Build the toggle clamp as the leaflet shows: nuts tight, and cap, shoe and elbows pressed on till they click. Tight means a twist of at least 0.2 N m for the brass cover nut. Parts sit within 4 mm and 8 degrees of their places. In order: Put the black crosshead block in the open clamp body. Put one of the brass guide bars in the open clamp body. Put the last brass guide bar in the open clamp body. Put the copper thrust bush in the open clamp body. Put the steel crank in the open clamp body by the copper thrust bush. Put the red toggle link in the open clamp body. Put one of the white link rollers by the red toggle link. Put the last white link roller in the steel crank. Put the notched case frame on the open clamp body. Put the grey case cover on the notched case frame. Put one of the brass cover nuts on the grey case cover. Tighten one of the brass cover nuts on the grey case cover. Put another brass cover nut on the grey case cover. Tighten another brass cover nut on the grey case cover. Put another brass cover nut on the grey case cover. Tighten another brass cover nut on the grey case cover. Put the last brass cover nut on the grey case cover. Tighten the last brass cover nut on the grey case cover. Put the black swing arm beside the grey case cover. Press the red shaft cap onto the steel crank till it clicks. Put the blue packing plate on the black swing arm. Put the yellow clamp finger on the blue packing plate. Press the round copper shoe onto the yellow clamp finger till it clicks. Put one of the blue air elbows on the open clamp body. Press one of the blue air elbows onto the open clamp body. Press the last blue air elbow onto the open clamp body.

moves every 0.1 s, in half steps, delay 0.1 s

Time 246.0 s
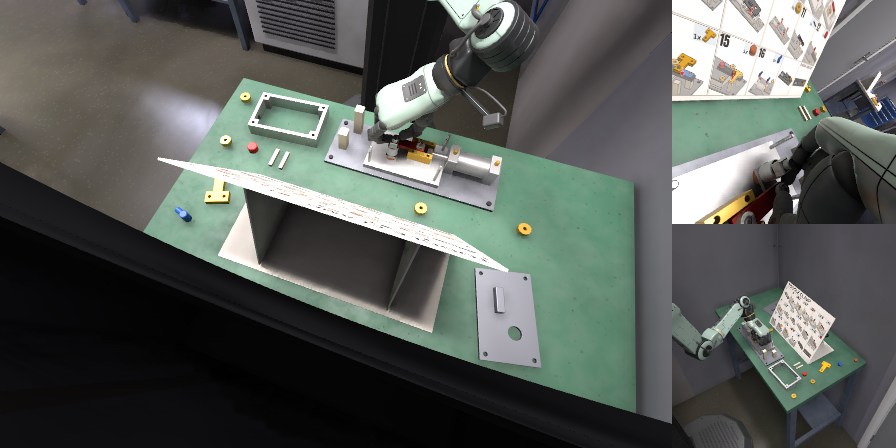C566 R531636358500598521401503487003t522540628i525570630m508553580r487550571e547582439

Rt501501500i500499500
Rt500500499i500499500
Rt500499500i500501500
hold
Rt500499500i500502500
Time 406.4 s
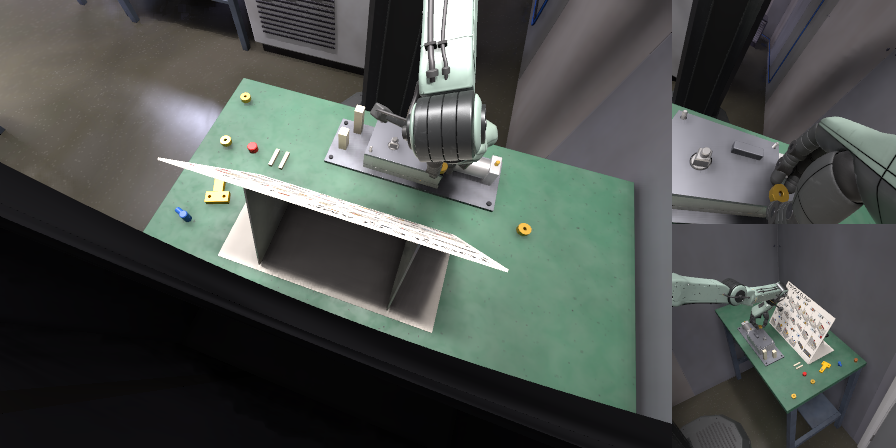C566 R549627335502600502569497572018t520537649i531573650m509575650r487548580e537534386

Rt501516495i498493497m499493497r500500497
Rt502522492i498490495m499490495r500500496
Rt502517495i498491497m500493497r500500496
Rt502518494i498490497m500492497r500500497
Rr500500497
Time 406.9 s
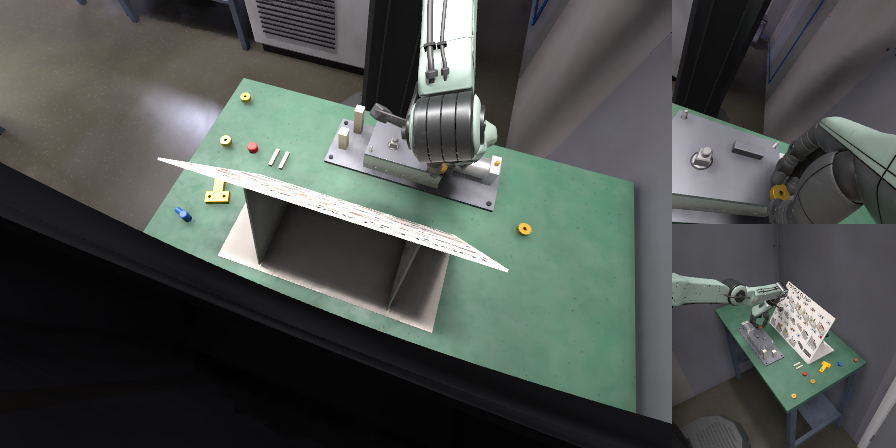C566 R549627335502600502569497572014t520539648i531572650m508573649r487548575e537534386

Rr500501497
Rt502519494i498489497m500491497r500501497
Rt502520493i498489496r500501497
Rr500501497
Rt502521493m499491496r500501497
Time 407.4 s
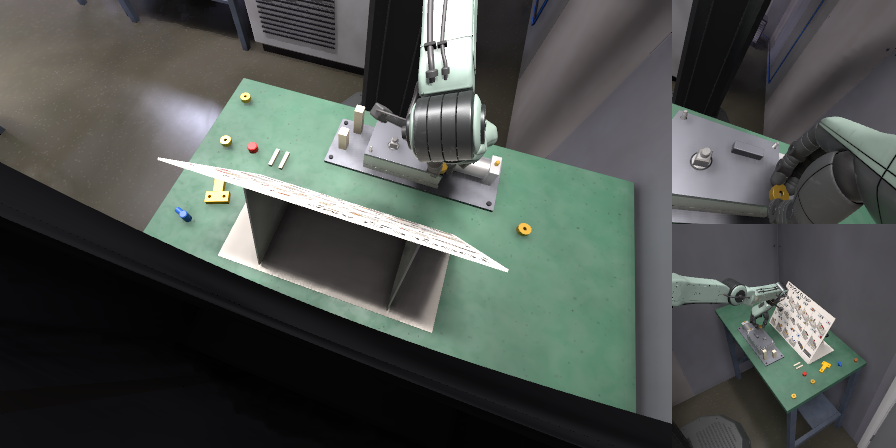C566 R549627335502600502569497572014t520539648i530572650m508573649r487550570e537533386

Rt502522493i498489496r500501498
Ri498488496m499490496r500502499
Rt502523492
hold
R501500498500508500500t502524491i498487495
R502500501500520500500m500490495
R502500501500528500500t502525491i498486495m500489495
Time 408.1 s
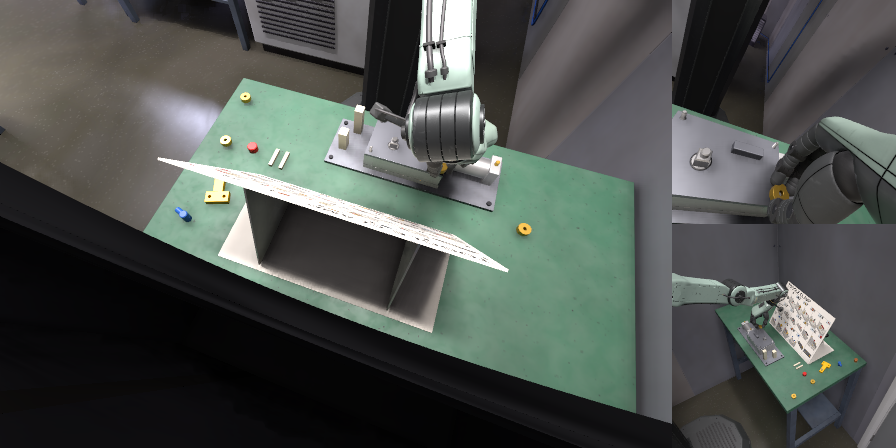C566 R549627335502600502570497572014t520540648i531572650m507572649r487552568e537535387

R502500501500530500500t503525491
R502500501500532500500
R500500500500534500500
R500500500498534499500
R499500502498534499500
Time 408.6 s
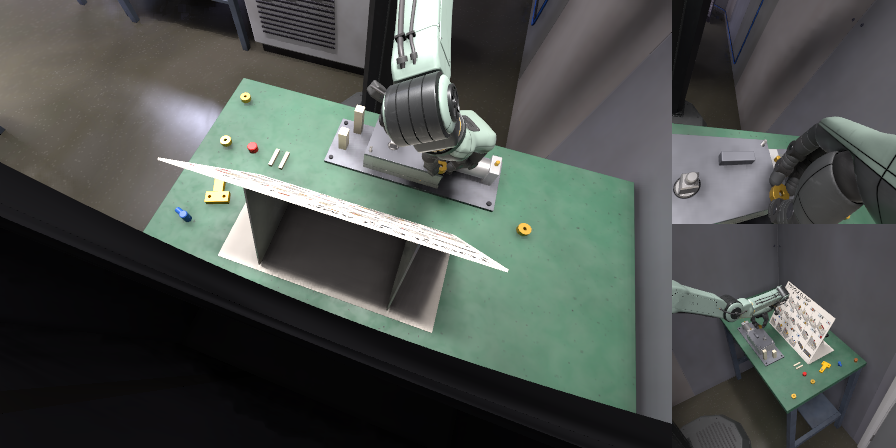C566 R549627336502600502588497547013t518540648i532571650m508572649r487552568e534549398

R500500500500534500500
R502500501500534500500
R502500501500534500500
R502500501500534500500
R500500500498532499500
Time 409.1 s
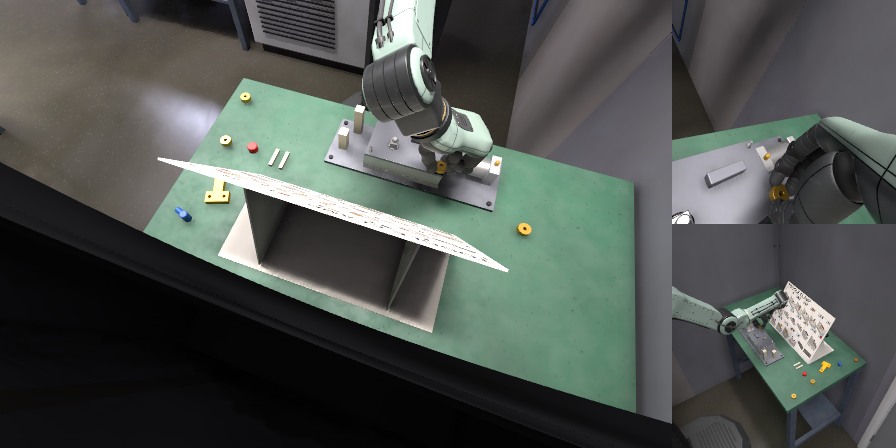C566 R549627336502600501598497519013t518540648i532570650m508572649r487552568e533559410

R500500500498532499500
R502500501500534500500t505525490
R502500501500534500500
R500500500500534500500
R502500501500534500500
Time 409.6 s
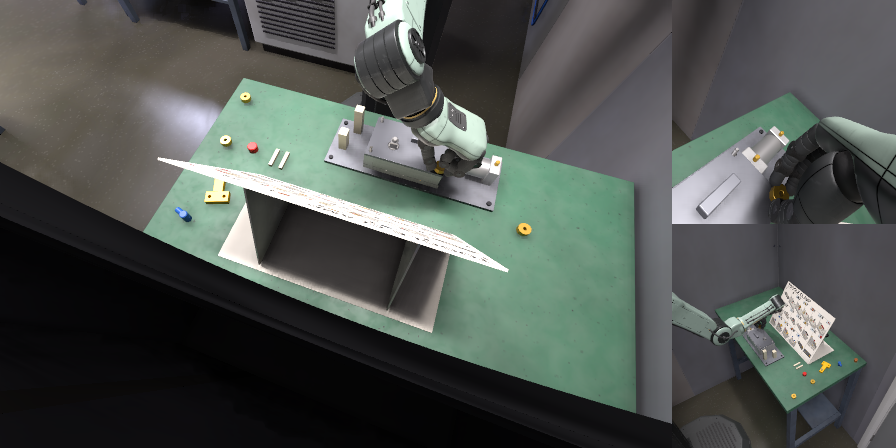C566 R549627337503600500598497483013t519540648i532570650m508572649r487552568e534567420

R502500501499532502500
R502500501499532502500
R502498501500528500500
R500498500498514499500
hold
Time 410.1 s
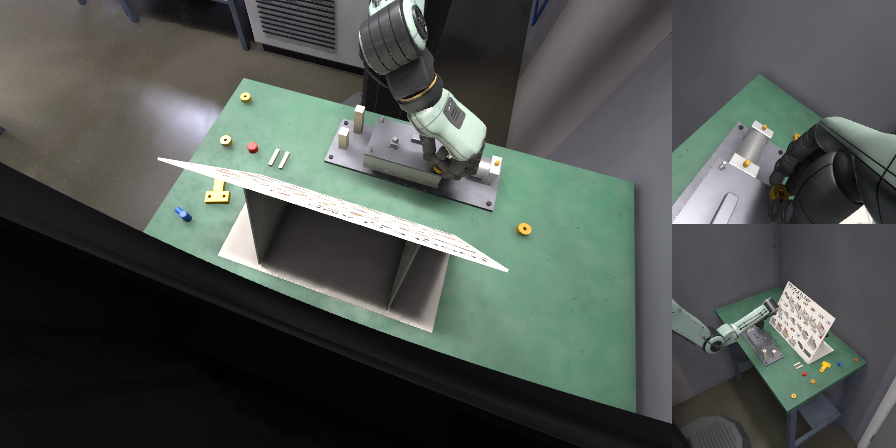C566 R549627337503600499590497456013t519540648i532570650m508572649r487552568e536572430

R500498500500500500500
hold
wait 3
Rt505525491i496487495
R502498501
hold
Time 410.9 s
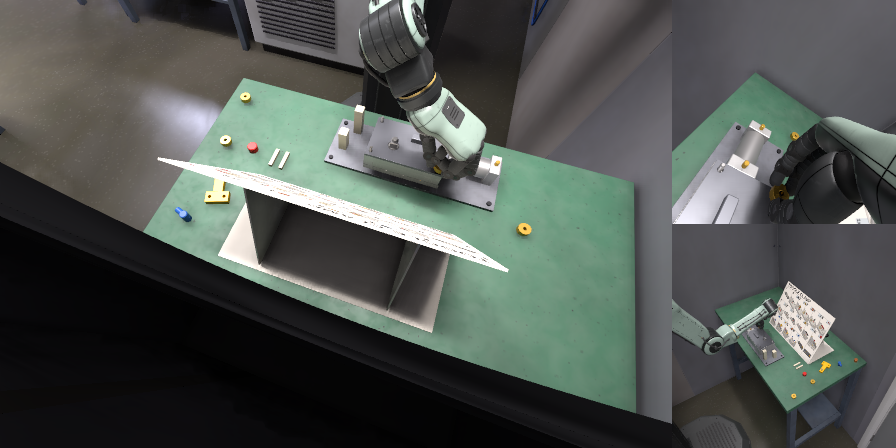C566 R549627337503600499588497452013t519540648i532571650m508572649r487552568e536572431

hold
R500498500500514500500
R500498500500530500500
R502498501499534502500
R502498501499534502500
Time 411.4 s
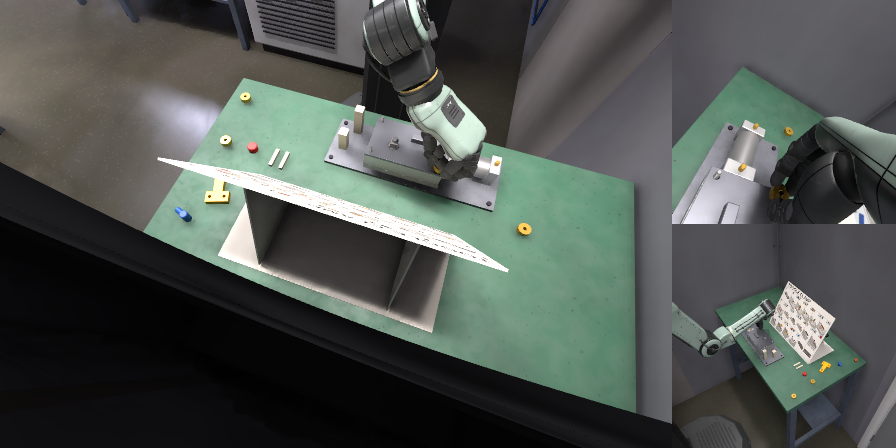C566 R550627337503600499580497440013t520540648i531571650m508572649r487552568e537574434

R502498501500534500500
R502498501500534500500
R500498500500534500500
R502498501500534500500
R502498501499534502500
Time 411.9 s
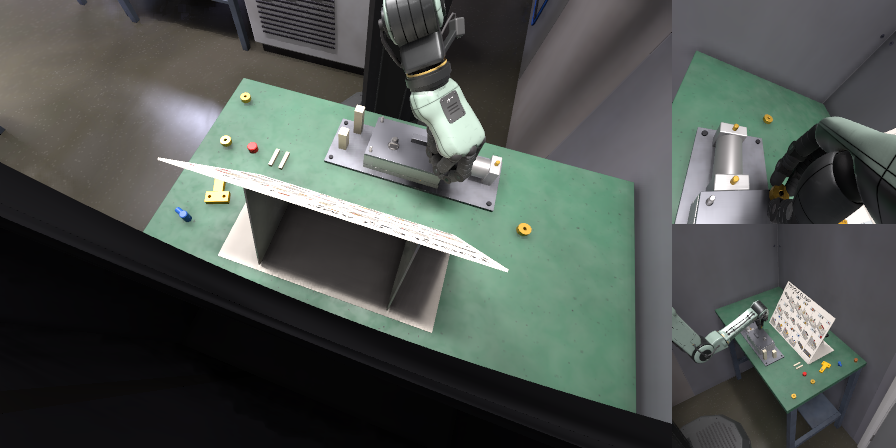C566 R550627337502600499556498417013t520540648i531571650m508572649r487552568e540577443

R500498503499532502500
R500498503500532500500
R500498503500534500500
R502498501500534500500
R502498501499534502500
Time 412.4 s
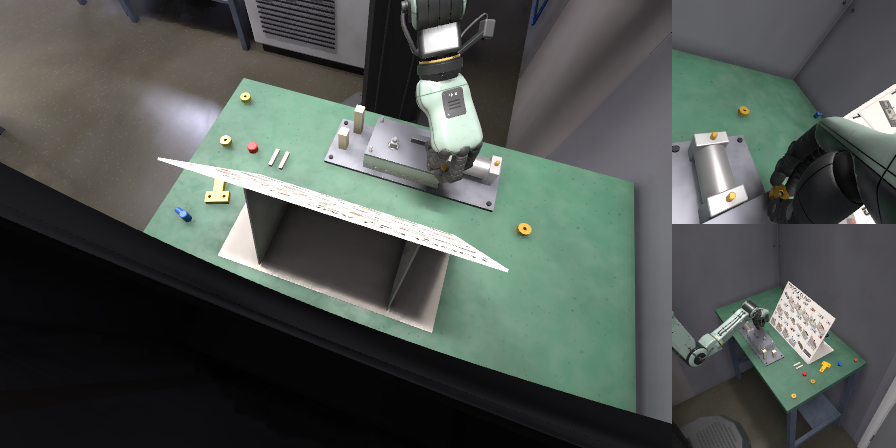C566 R550627337502600498530497405013t520540648i531571650m508572649r487552568e542579450

R502498501499534502500
R502498501500532500500
R502498501500532500500
R500498500500534500500
R500498500500534500500
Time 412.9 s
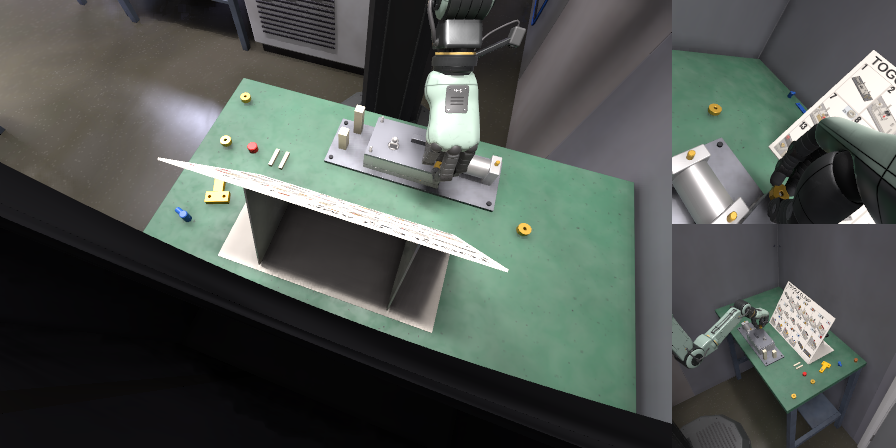C566 R551627337501600497495497400013t520540648i531571650m508572649r487552568e544580454

R502498501499530502500
R502498501499518502500
R500498500502506501500
hold
R500498500500500500500
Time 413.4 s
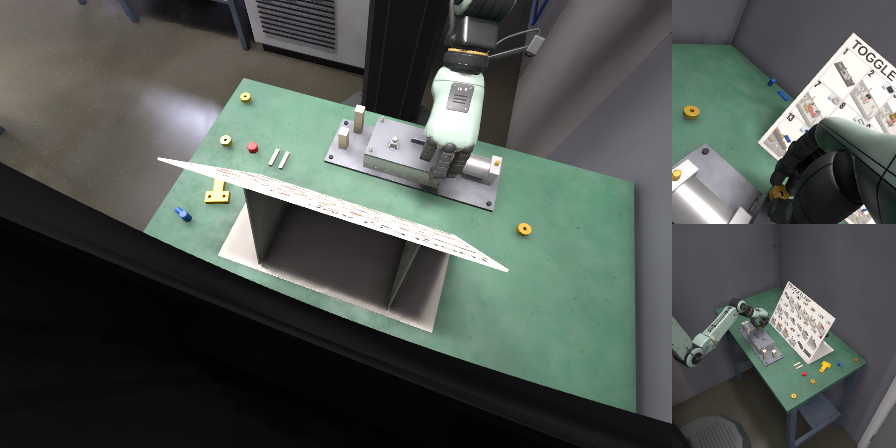C566 R551627337500600497477497403013t520540648i531571650m508572649r487552568e546580453

hold
R499498502500502500500
R500498500500514500500
R500498500500528500500t503525491i497485494
R502498501500534500500
R500498500500534500500
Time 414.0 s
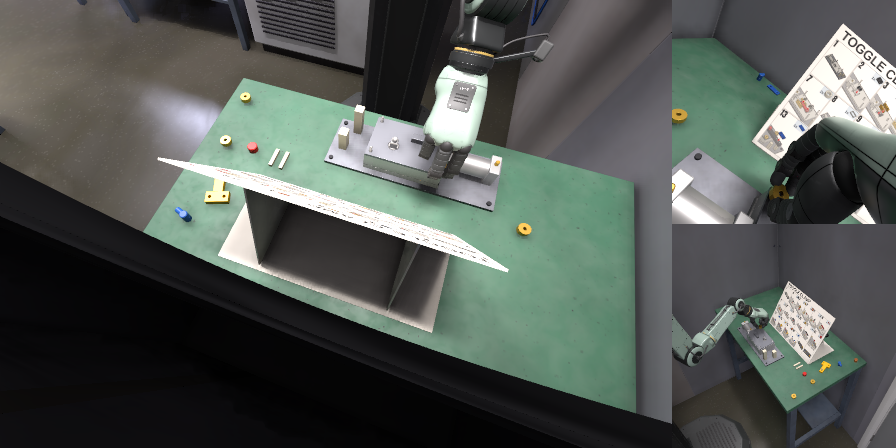C566 R551627337500600497463497407013t520540648i531572650m508572649r487552568e546580453

R500498500500532500500
R500498500502534501500
R500498500502534501500
R500498500500532500500
R500498500500534500500
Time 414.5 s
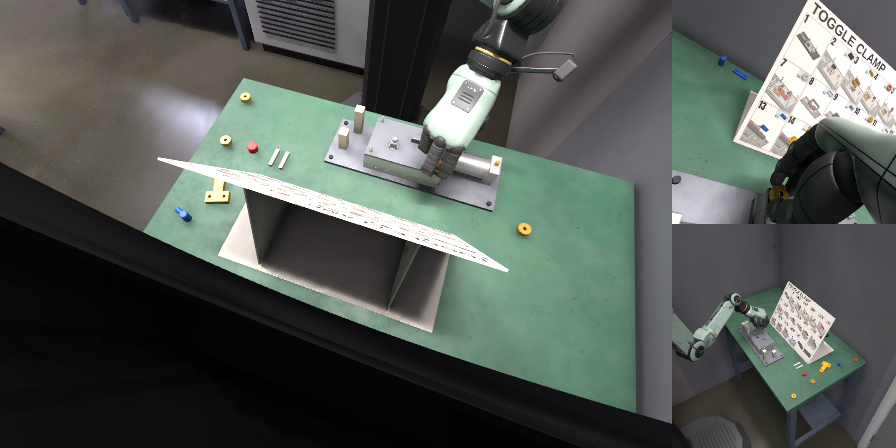C566 R551627336498600497435497424013t519540648i531571650m508572649r487552568e549578448

R500498500502534501500
R500498500502532501500
R500498500500534500500
R500498503500534500500
R500498503501532498500
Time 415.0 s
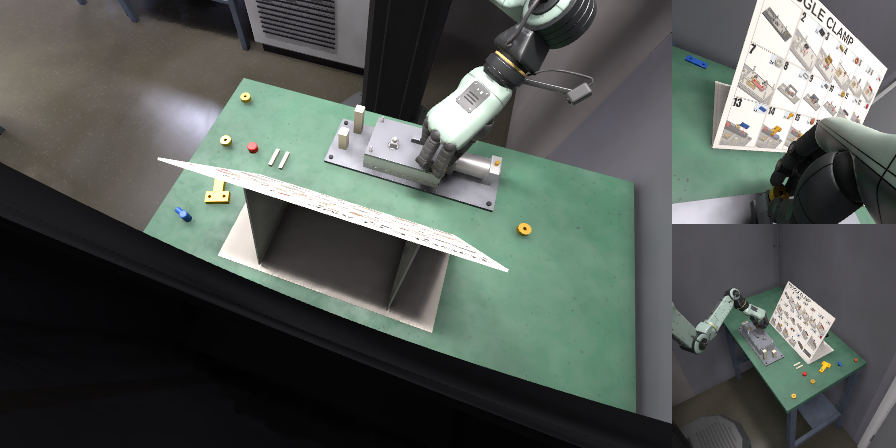C566 R552627336498600497414497449013t519540648i531571650m508572649r487552568e553576440

R499498502501532498500
R499498502502534501500
R502498501502534501500
R500498500500534500500
R499498502500534500500
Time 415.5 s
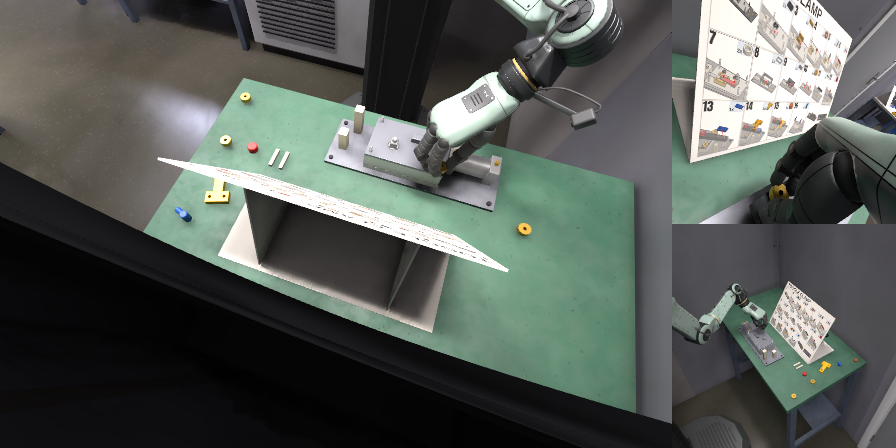C566 R552627335497600498402497479013t520540648i531572650m508572649r487552568e556572431

R499498502502530501500
R499498502503518500500
hold
hold
R500498503500516500500
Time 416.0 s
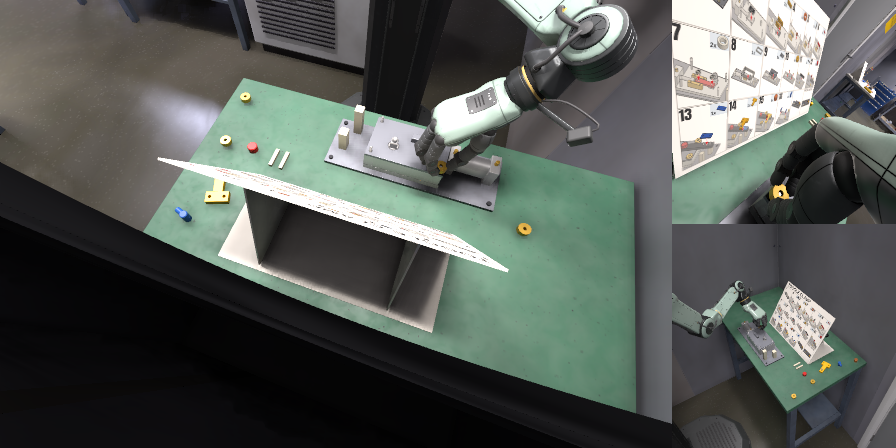C566 R551627335497600500400497498013t520540648i531572650m508572649r487552568e558568423

R500498503500532500500t502525491m500491496
R500498500500536500500
R499498502500536500500
R500498503501536498500
R500498503501536498500
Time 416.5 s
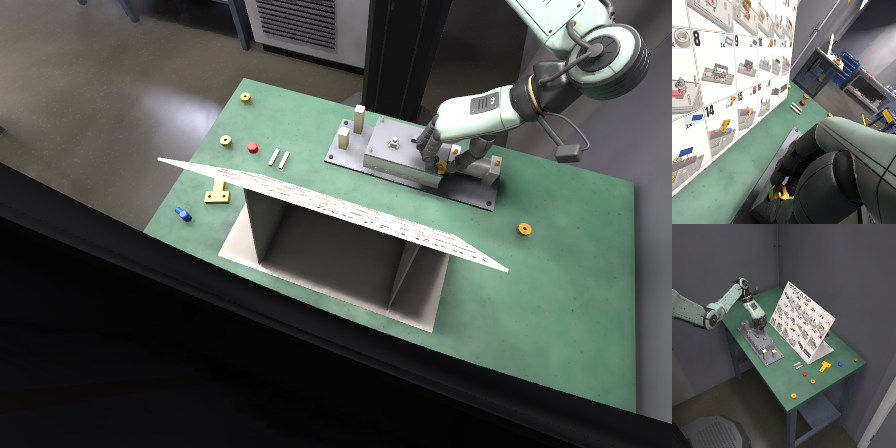C566 R551627335497600500404497527013t519540648i531572650m508572649r487552568e560562415

R499498502501536498500
R500498503500536500500
R500498503500538500500
R499498502501538498500
R499498502501536498500
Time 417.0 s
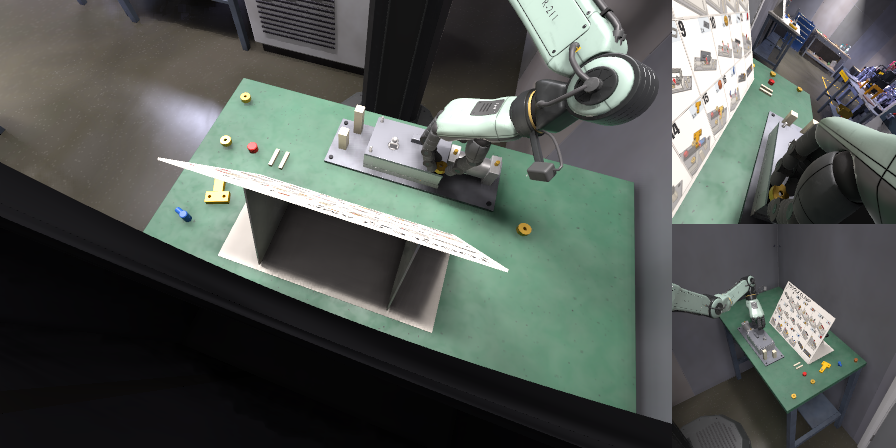C566 R551627334497600501419497559013t519540648i531571650m508572649r487552568e561553403

R500498503501534498500
R500498503501520498500
R500498503501506498500
hold
hold
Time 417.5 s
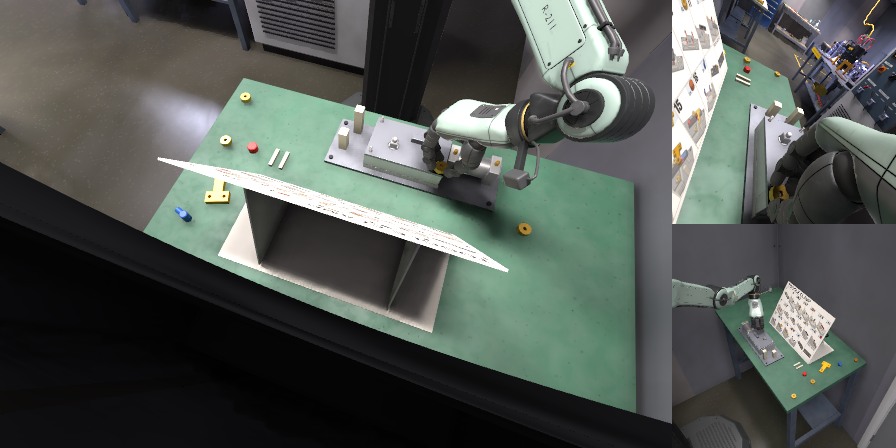C566 R550627334498600502433497574013t519540648i531571650m508572649r487552568e560544395

Rt502513496i498492497m500495498
Rt499500500i500499500m500499500
Rt500499500i500501500m500501500
hold
Rt500501500i500501500m500501500
Rt500500499i500501500m500502500
Rt500497500i500504500m500504500
Rt500497499i499504499
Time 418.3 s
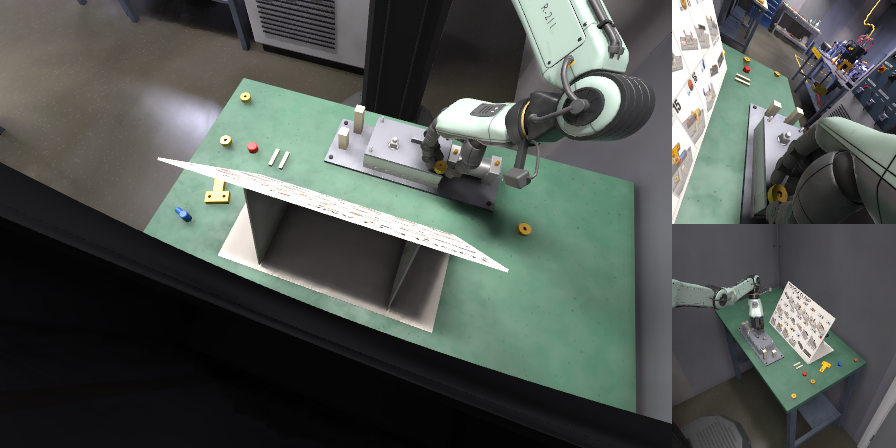C566 R550626335498600502433497574019t519537649i531574650m508574649r487552568e560545395

hold
Rt500499500i500502500m500501500r500498505
Rr500499506
Rm500501501r500499506
Rr500499506
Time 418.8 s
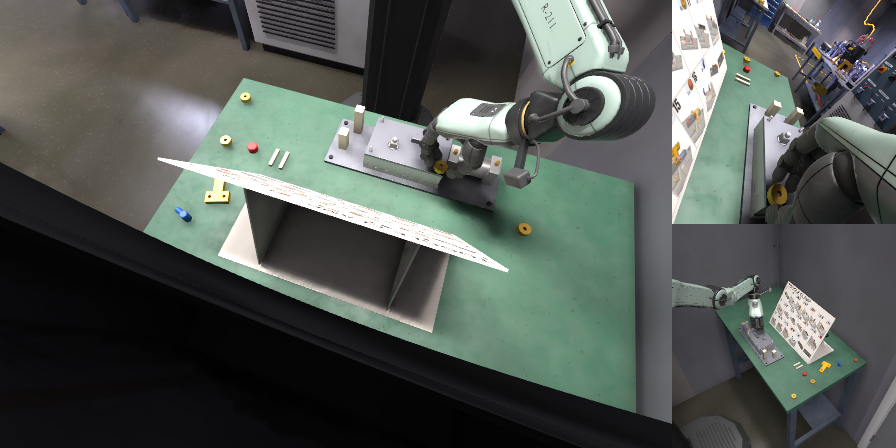C566 R551626335498600502432497574026t519533648i531578649m508577649r487551572e560545395

Rm500501500r500498505
Rr500498504
R500500500500492500500
R500500500500476500500
R502500501500466500500
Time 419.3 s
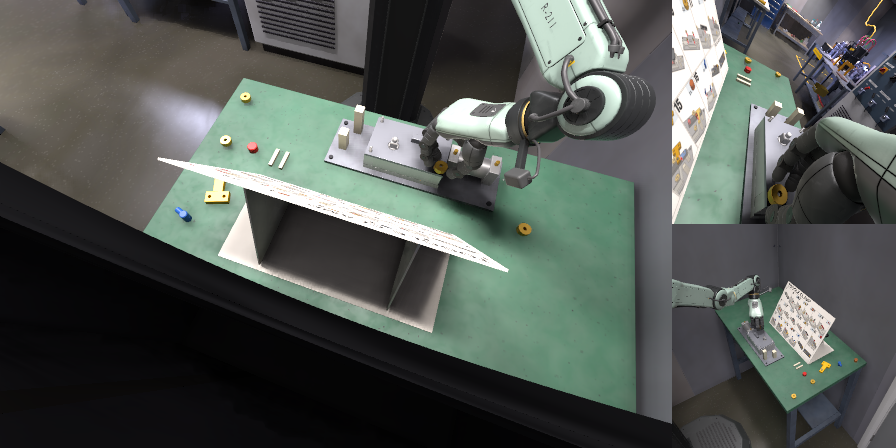C566 R551626335498600502431497572026t519533648i531579650m508578650r487548579e560546396

R502500501499464502500
R500500500499462502500
R499500502500462500500
R499500502500464500500
R500502500499464502500
